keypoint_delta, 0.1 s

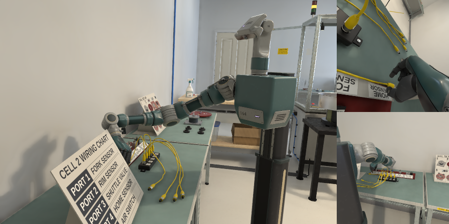R -207 480 1165, -18 93 -32, 88 1 -47, 13, tips 12 27 124, 18 66 126, 6 44 74, -10 41 65, -22 40 59. Base. Camera 535, 1 18 98, 100 -3 0

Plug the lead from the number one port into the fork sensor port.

R494507498506507526511507517t501500500i499501500m500500500r500499501l501499501 B500500500
